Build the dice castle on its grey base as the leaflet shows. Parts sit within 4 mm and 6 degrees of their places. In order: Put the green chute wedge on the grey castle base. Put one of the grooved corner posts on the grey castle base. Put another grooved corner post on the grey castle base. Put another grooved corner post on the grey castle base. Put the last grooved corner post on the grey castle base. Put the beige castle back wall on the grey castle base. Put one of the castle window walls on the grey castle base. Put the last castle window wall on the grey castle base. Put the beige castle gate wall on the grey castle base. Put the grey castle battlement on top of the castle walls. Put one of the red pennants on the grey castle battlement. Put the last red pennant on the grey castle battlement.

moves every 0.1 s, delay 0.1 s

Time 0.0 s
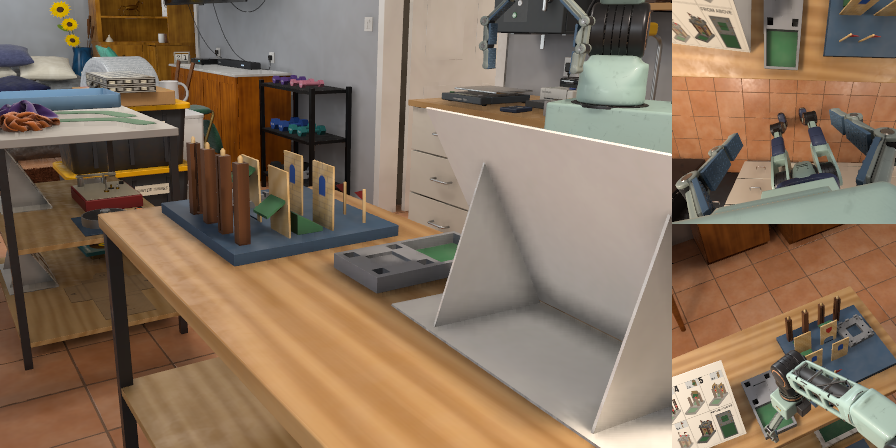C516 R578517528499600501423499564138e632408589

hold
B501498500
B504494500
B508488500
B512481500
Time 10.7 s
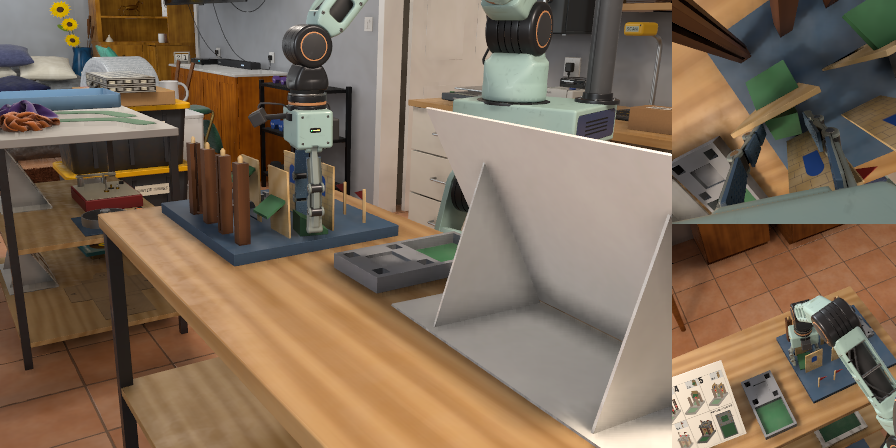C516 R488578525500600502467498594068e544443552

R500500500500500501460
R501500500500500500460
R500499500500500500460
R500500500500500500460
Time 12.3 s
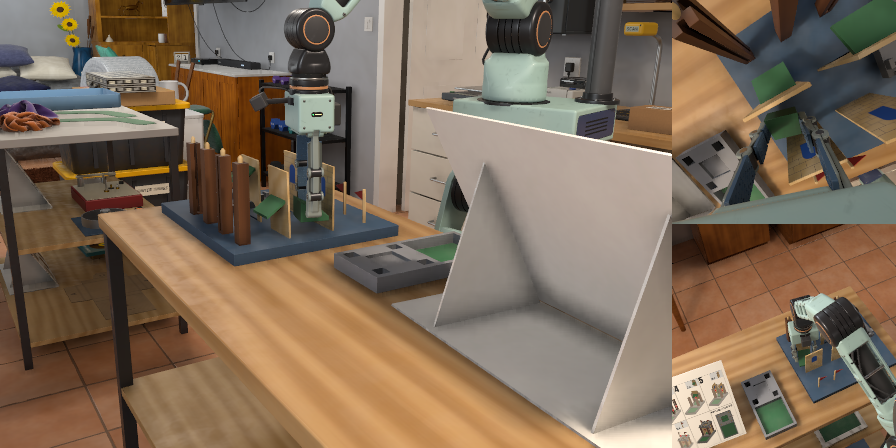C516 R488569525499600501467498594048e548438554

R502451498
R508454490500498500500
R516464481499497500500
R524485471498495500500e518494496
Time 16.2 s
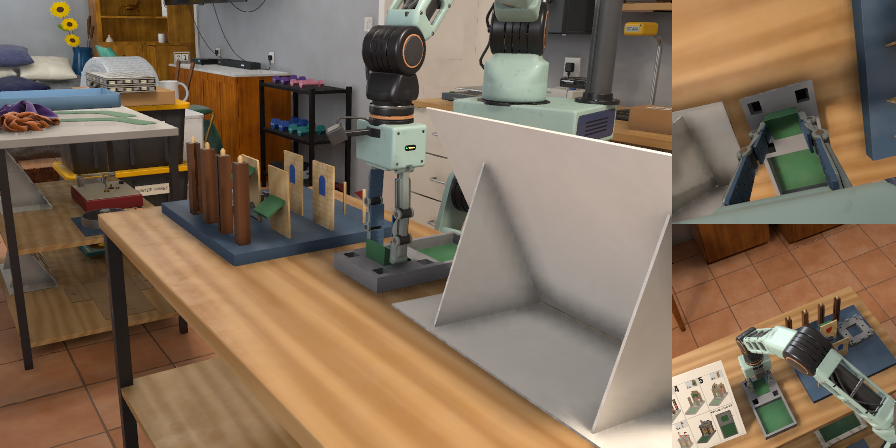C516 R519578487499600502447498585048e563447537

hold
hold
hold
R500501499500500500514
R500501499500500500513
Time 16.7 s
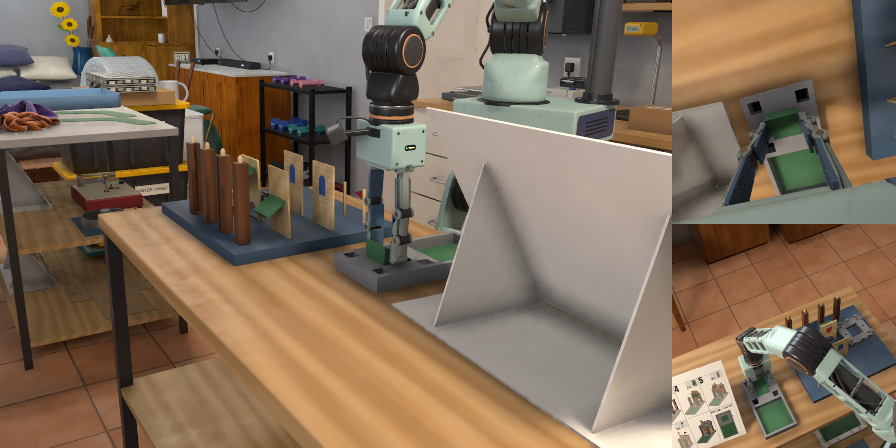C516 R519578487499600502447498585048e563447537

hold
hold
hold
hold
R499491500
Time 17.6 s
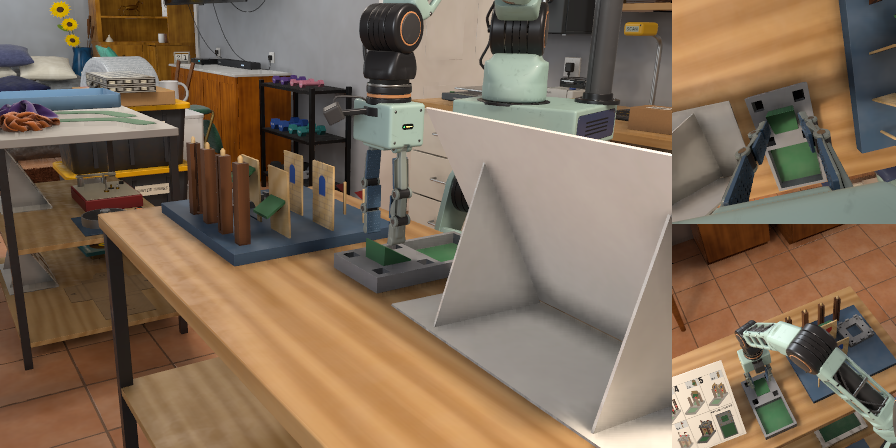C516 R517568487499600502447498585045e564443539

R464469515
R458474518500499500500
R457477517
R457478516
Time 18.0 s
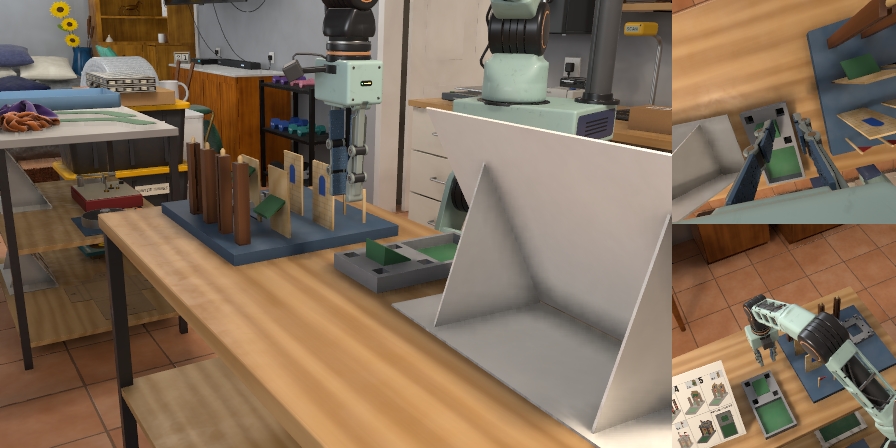C516 R504557493499600502447498584034e559439546

R458478515
R457478516
R457479516
R459481515
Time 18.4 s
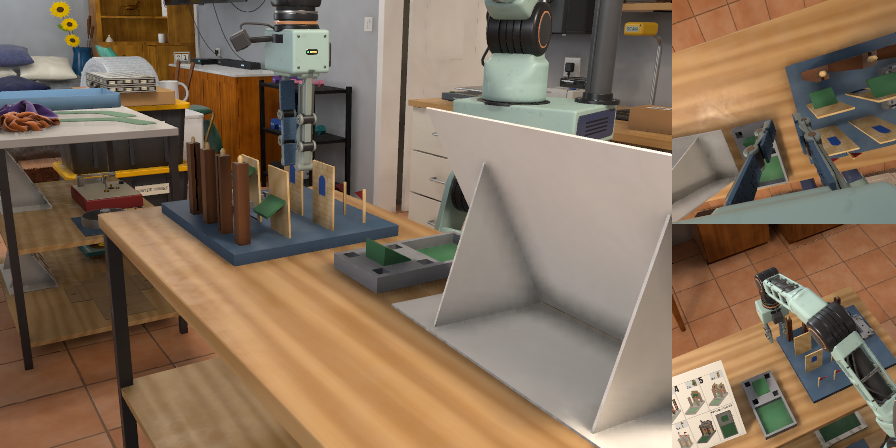C516 R483545500499600502446498584034e550441550

R460483514500499500500
R465488512
R470493510
R481502506
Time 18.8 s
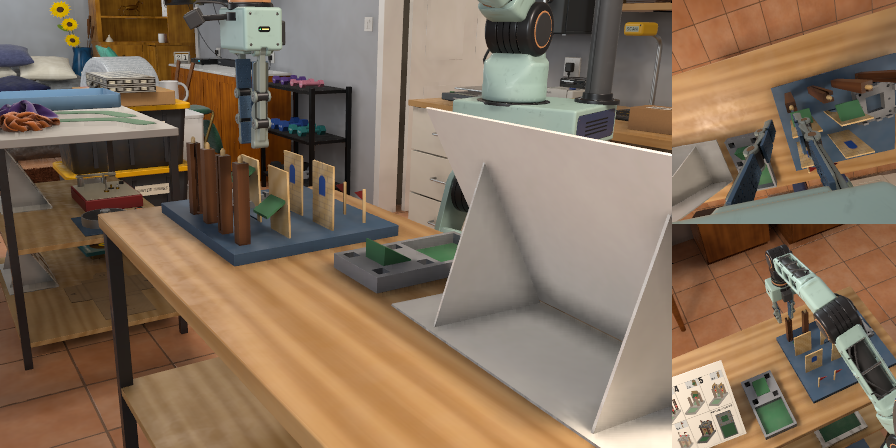C516 R466539506500600502445498584033e539447553

R490508503
R497507501
hold
hold
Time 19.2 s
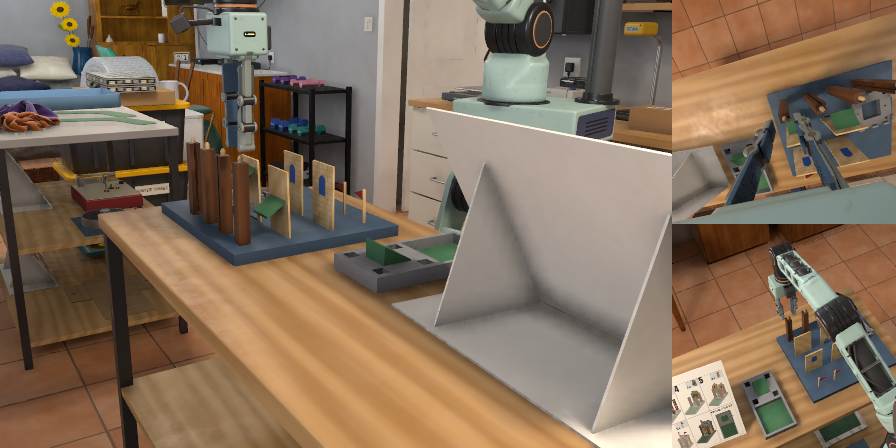C516 R462541507500600502445498584033e535451553

hold
hold
R500507501
R500516501499500500500
R500525500
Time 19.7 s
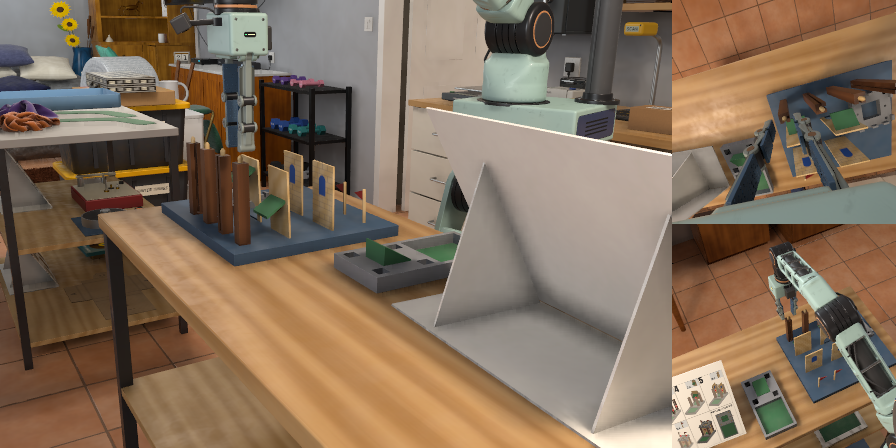C516 R462541507499600502445498584033e536451553

R500531500
R501534500
R501534500
R500530500
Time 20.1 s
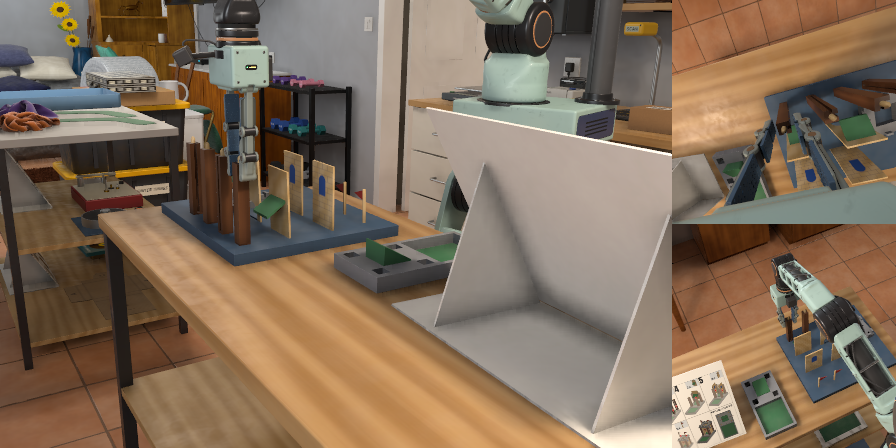C516 R462553507500600501445499584034e534454552

R500527501
R499521501
R500516501
R500508500
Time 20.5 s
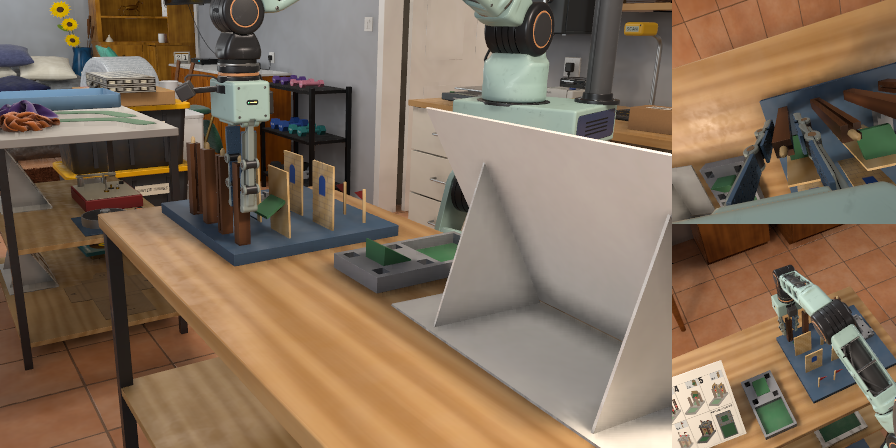C516 R462565508500600501446499584033e532459550

hold
hold
R500500500500500500466
hold
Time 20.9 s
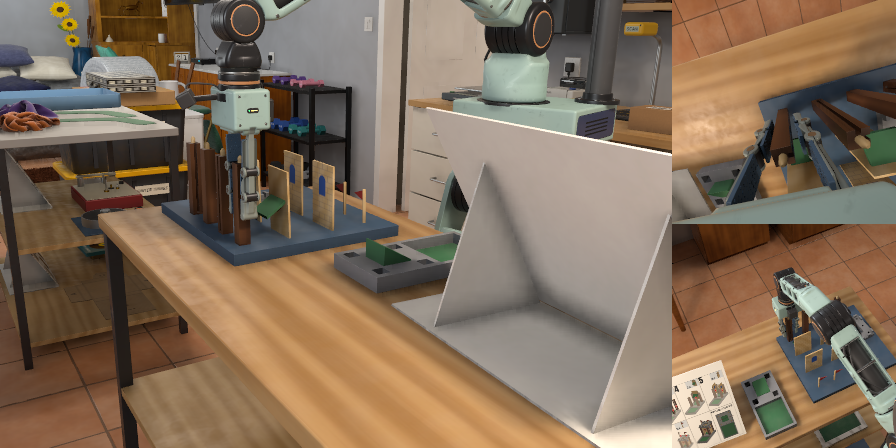C516 R462568508499600501445499584033e532460550

hold
hold
hold
hold
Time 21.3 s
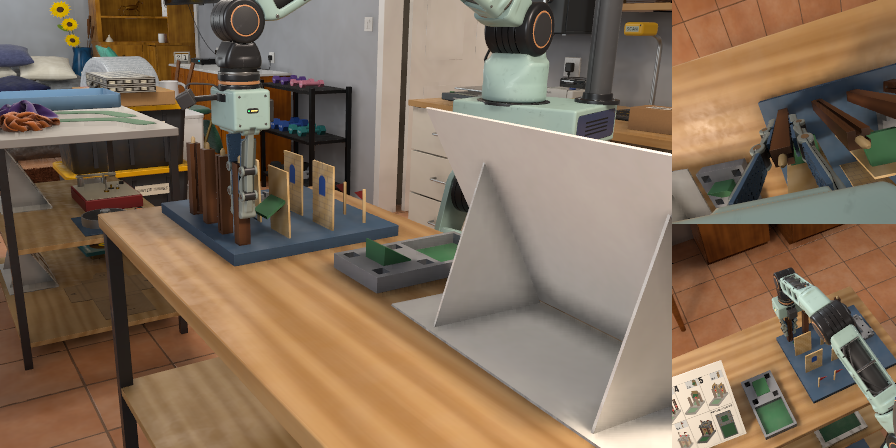C516 R462568508500600501446499584019e532460550

hold
hold
R500490500
R501479499
R511471494501500501500e515483496
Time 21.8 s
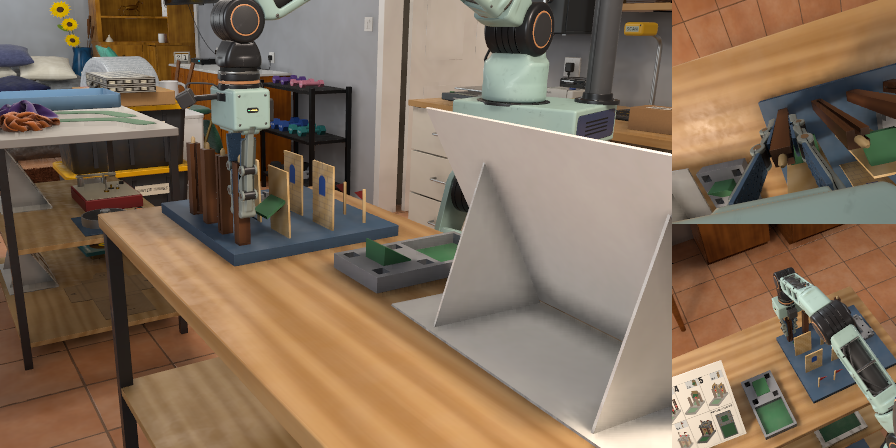C516 R462568508500600501446499584019e532459550

R523471487
R534477478501501502500
R540485474501501502500
R543491472501500502500
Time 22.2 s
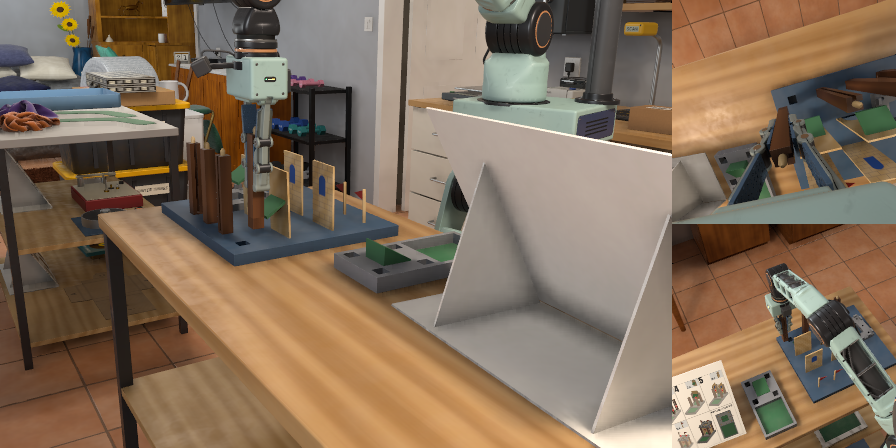C516 R471556503497600501446498584019e541450548

R543494473501500502500
R544495473501501503500
R545496472
R545497472501500502500
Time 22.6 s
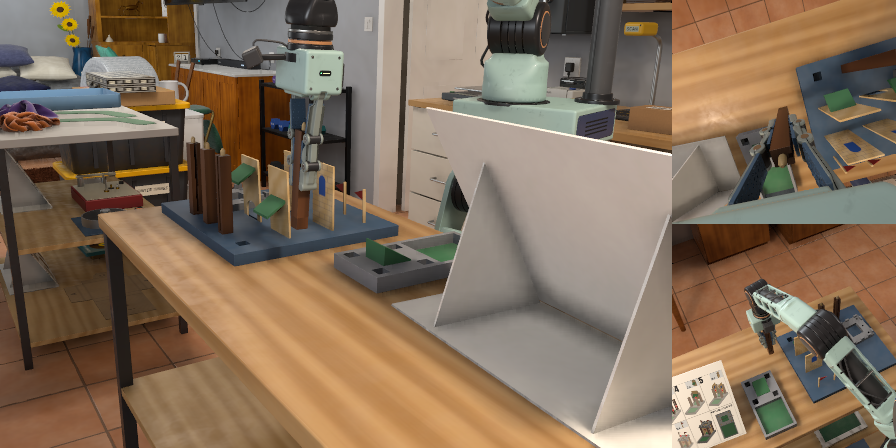C516 R490553491493600503447494585019e555444544

R545499473501500502500
R542500474500500503500
R538503476500501502500
R529511482500501501500
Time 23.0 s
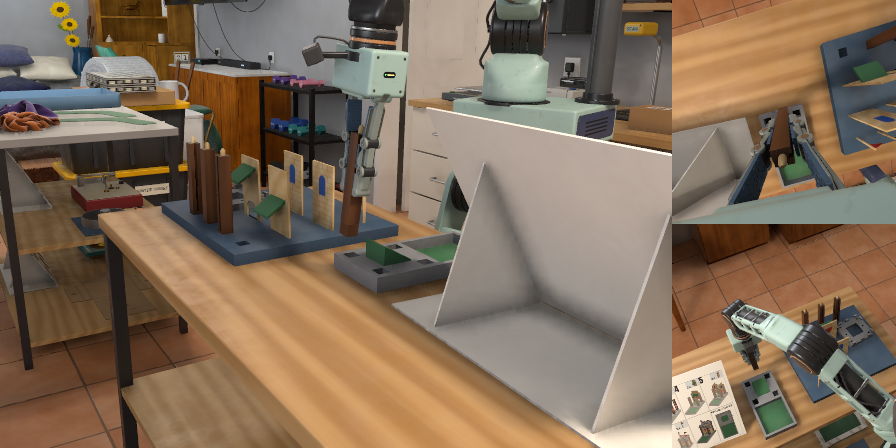C516 R509552479489599503447491585019e567441540

R519518489500500501500
R510520495
R504517498
R500510500
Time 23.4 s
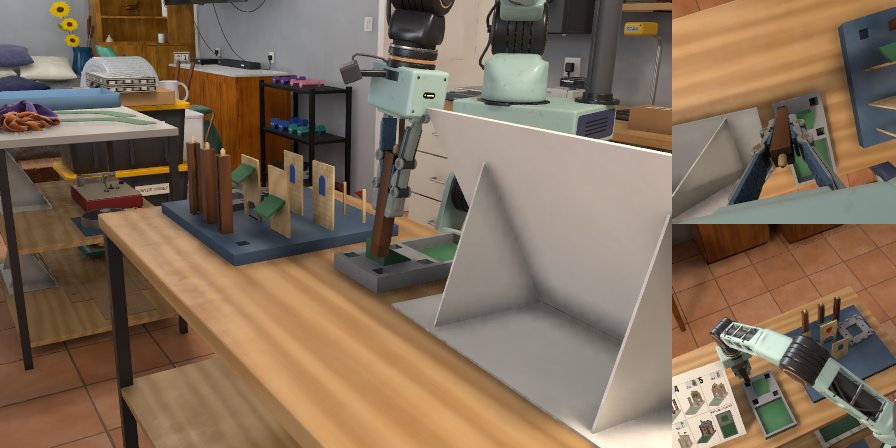C516 R519558474487599504448490585019e572444536

hold
hold
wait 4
R500501500
R500503500
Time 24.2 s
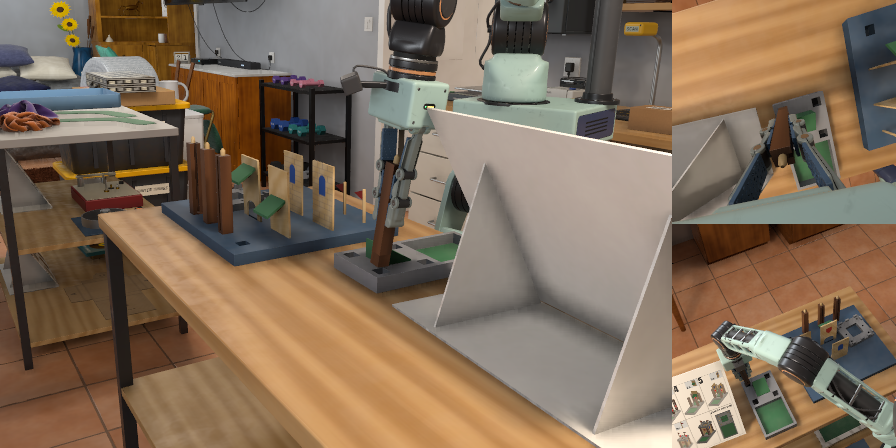C516 R519561474488599503448490585019e572445535

R500505500
R500505500
R501505500
hold
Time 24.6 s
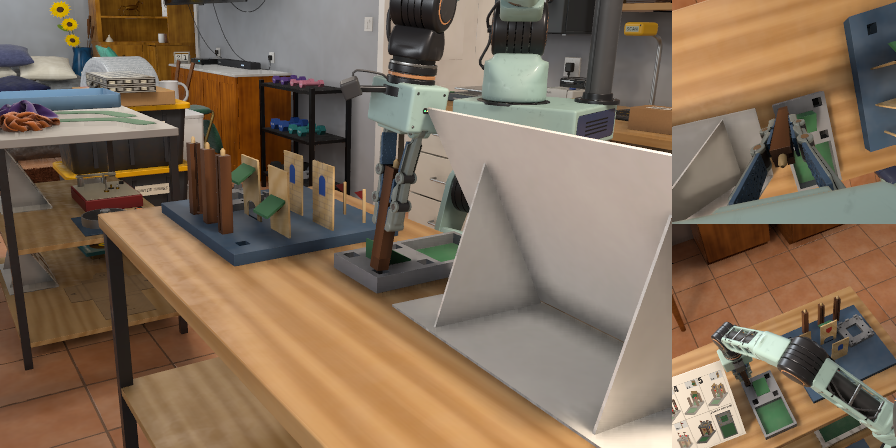C516 R519562474488599503448491585019e572446535

R502501499
R503501498
R504501498501500501500
R504501499
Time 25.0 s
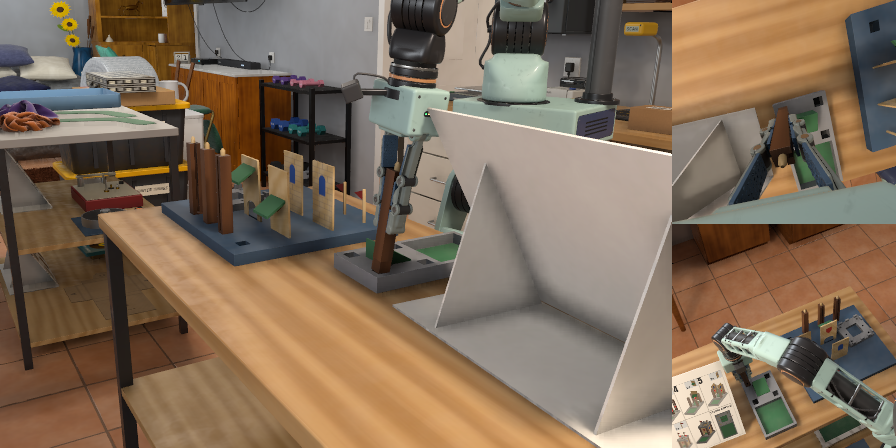C516 R519563474488599503448491585019e572446535

R504501499500500500500
R502502500499500497500
R499502500499500494500
R497503501499500493500
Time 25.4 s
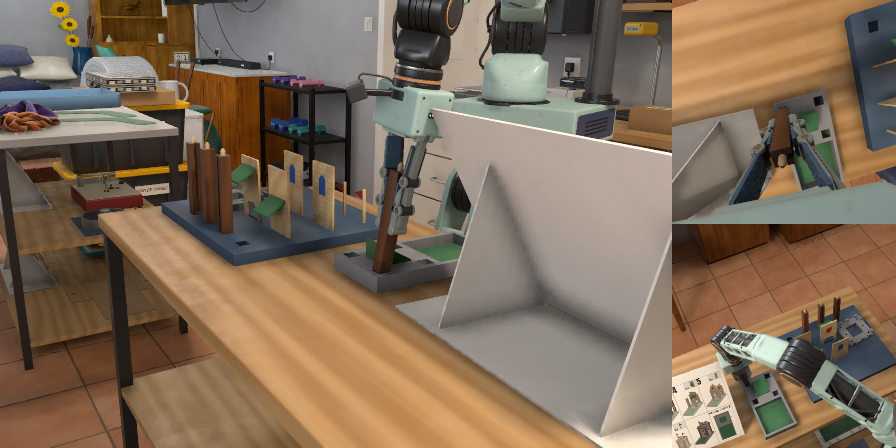C516 R520563474487599504448490585019e572446534

R497504501499500494500
R497503501498500495500
R497503501499500495500
R497504501499500496500
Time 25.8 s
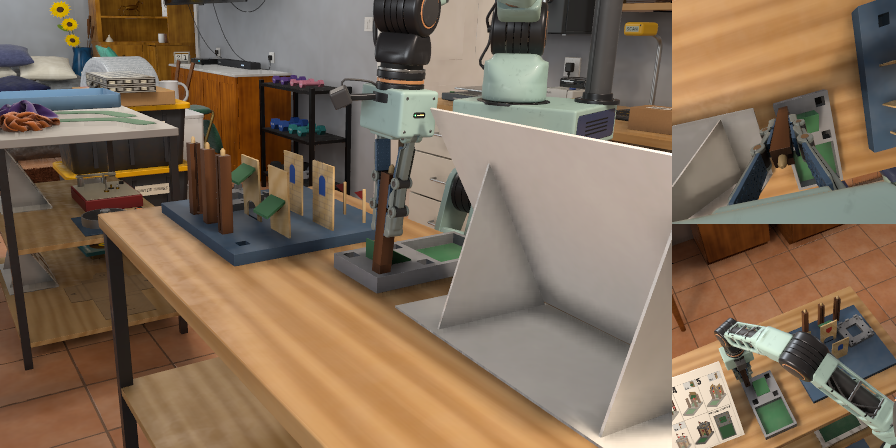C516 R518564474494600502448495585019e567447535

R498505501499500497500
R499505501499500498500
R499505500
R499506500
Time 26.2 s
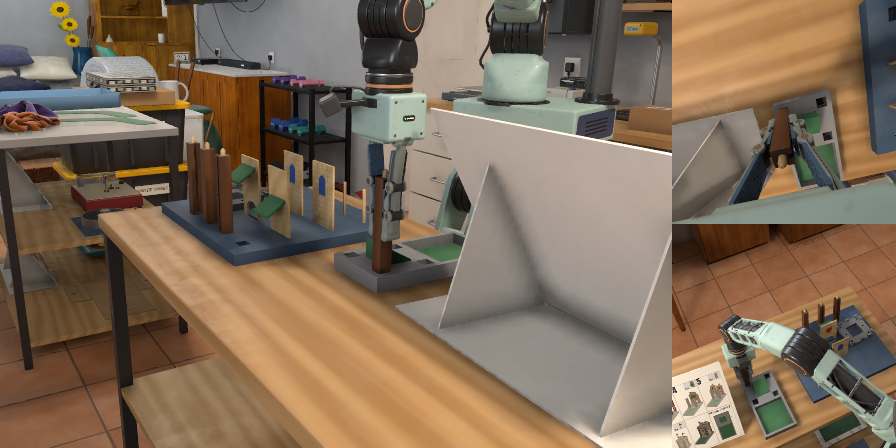C516 R517566474500600500448500585019e563449536

R499505500
hold
hold
R499501500500500500514
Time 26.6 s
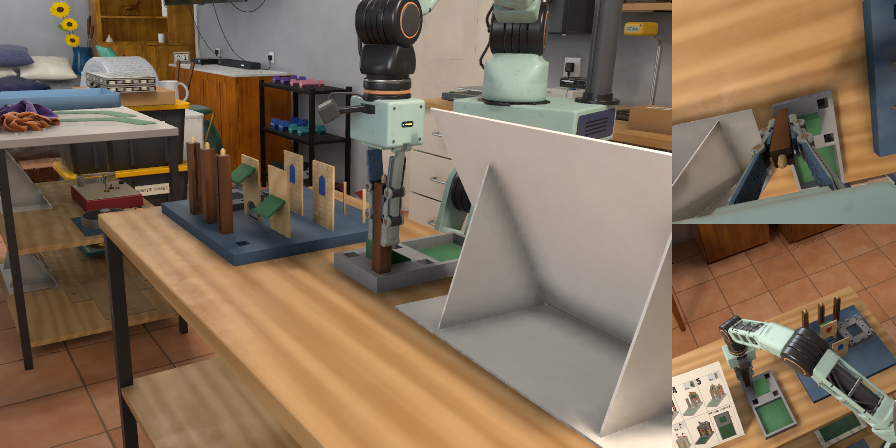C516 R517568474500600501447500585019e562450535

R499501500500500500513
R500501500
hold
hold
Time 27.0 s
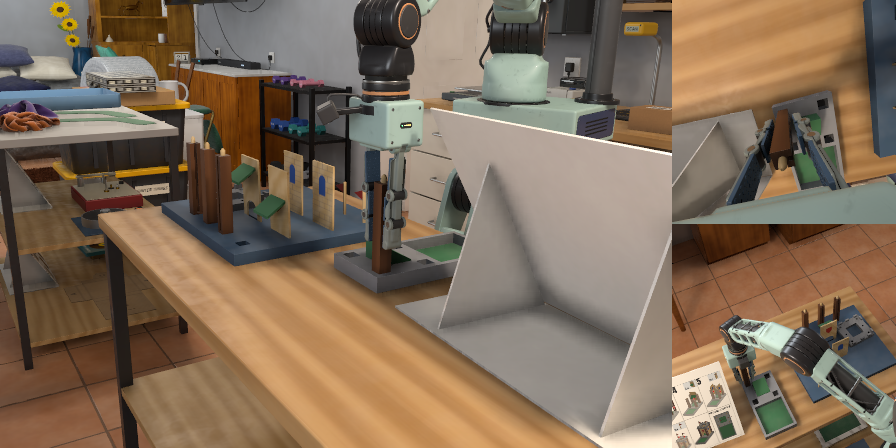C516 R517568474501600501447500585032e562450535

hold
R500488499e505496501
R499475499
R499462499
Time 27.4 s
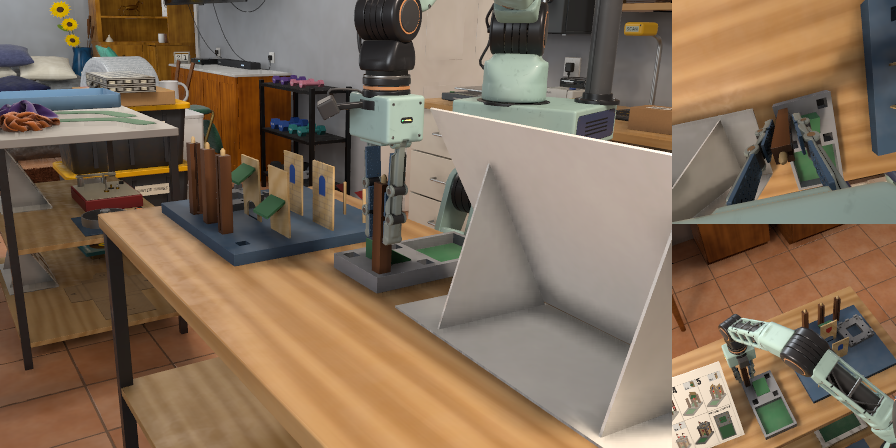C516 R517567474500600501447500585032e563449535

R498455501500500500505
R497450502
R494449505
R481462516501500500497
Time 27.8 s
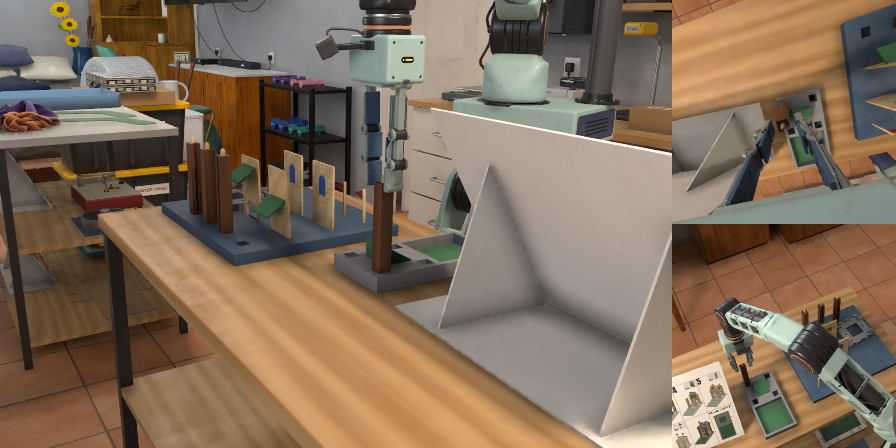C516 R516545475500600500447500585037e565441541

R466478527
R457490533
R455495533
R456499534500499500500
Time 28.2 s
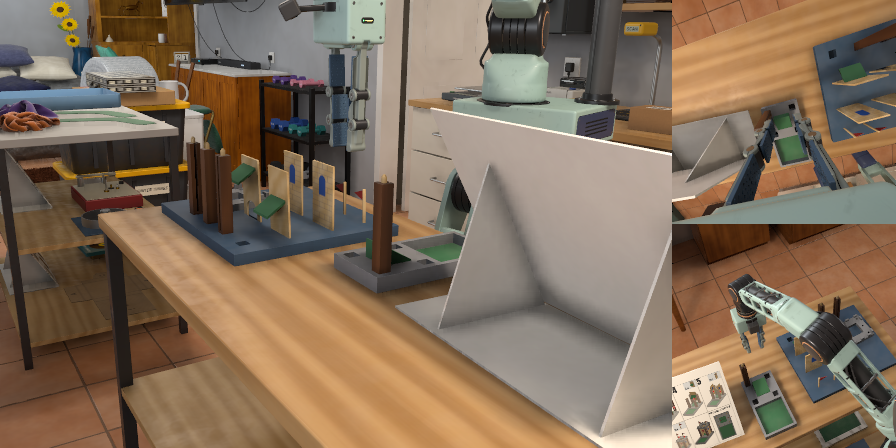C516 R501536486500600501447499585034e561437547

R457501534
R456500535
R456500534501499501500
R455500534
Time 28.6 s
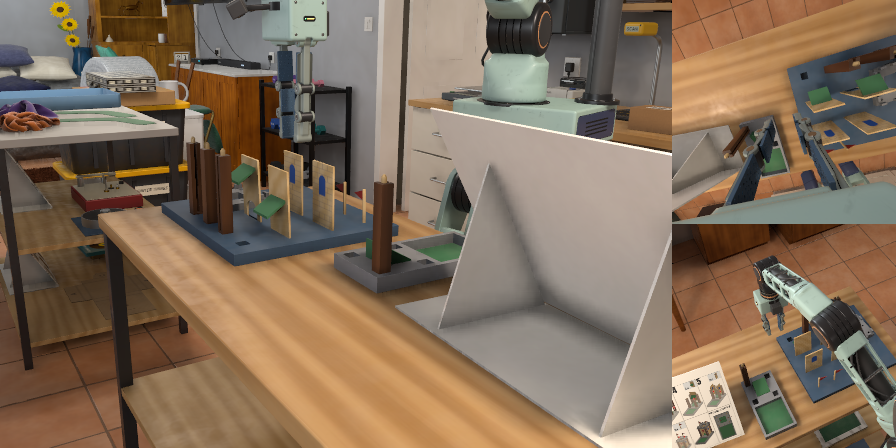C516 R482536500500600501446500584034e550438552

R455500534
R458501534
R463503531
R469504526500499501500
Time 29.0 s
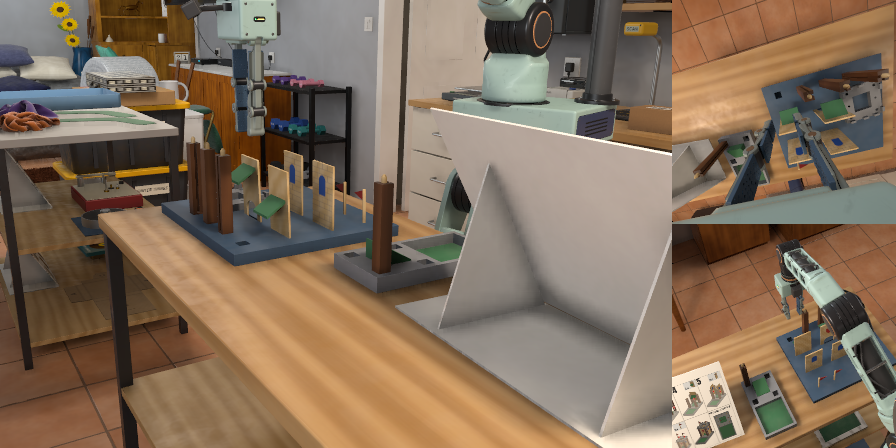C516 R463536515500600501446499584034e539443557

R474507520
R483511512
R491513507e494509497
R497509502e499505496
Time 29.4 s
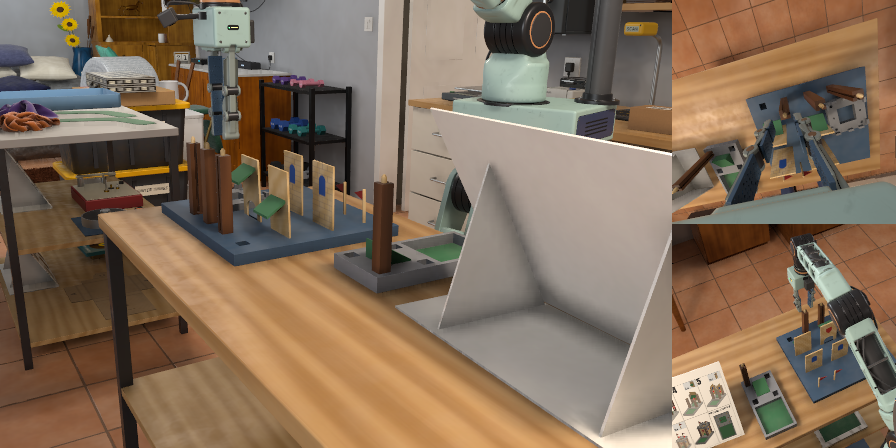C516 R453540522500600501445499584034e532448560

R499503500e500501498
R500500500
hold
hold
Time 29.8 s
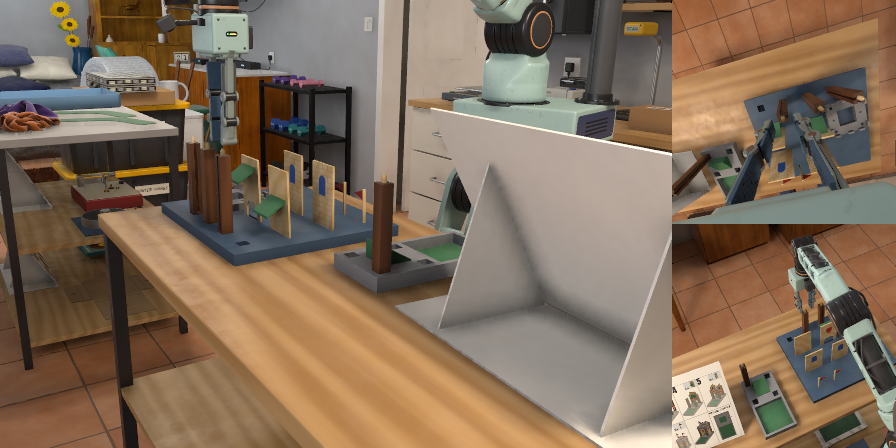C516 R453541523499600501445499584034e531450559

R500506499
R500514499
R500524500500500499500
R500530500
R500533500
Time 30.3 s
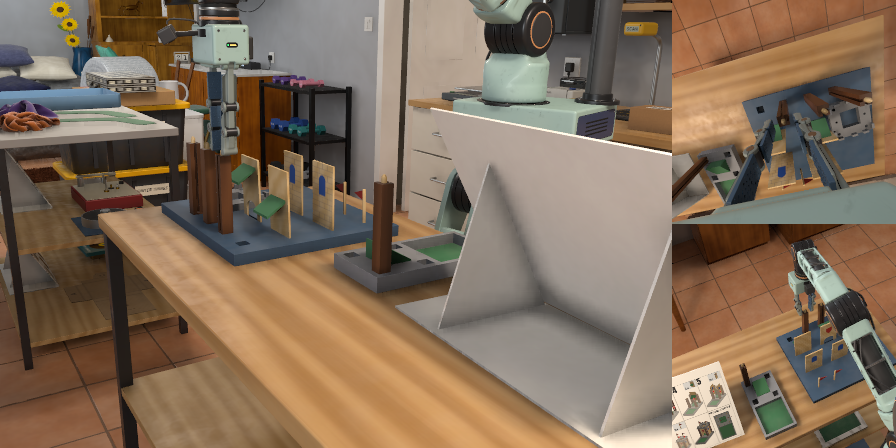C516 R453547522500600501445499584034e530452558

R500532500
R500530500
R500527499
R500522499
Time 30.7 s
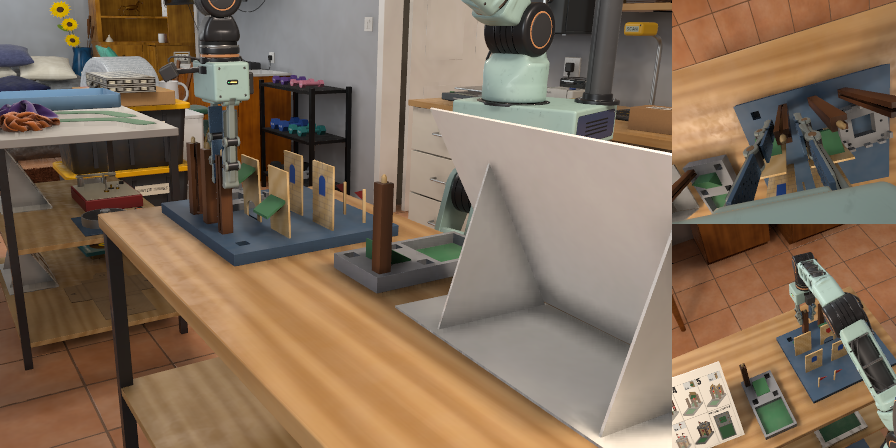C516 R453561522500600501445499584034e528457557

R500516499
R499508500
hold
R500500500
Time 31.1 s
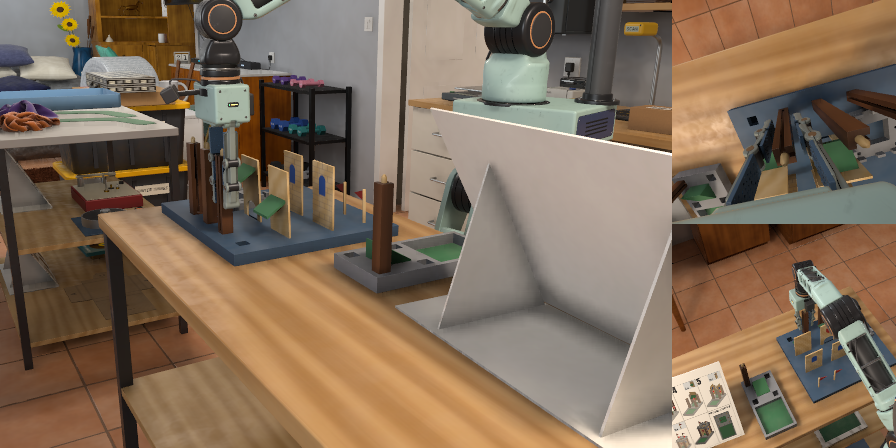C516 R453568522500600501445499584034e526461556

R500500500500500500466
hold
R500500500
hold
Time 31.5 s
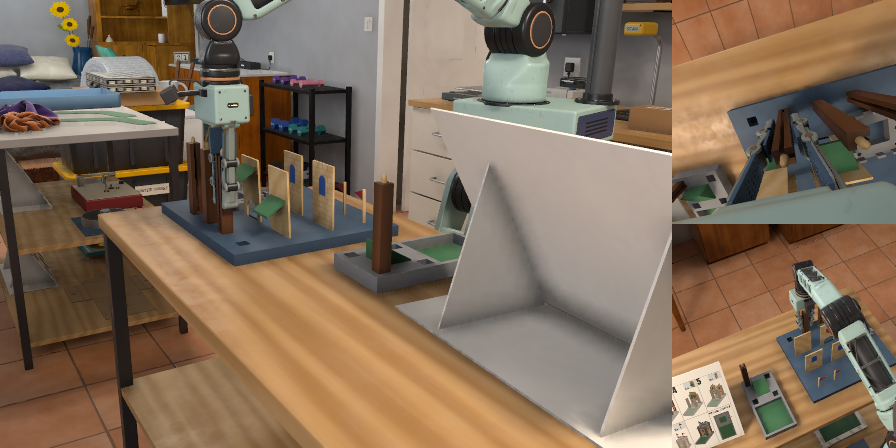C516 R453568522500600501445499584022e526461556

hold
hold
hold
hold
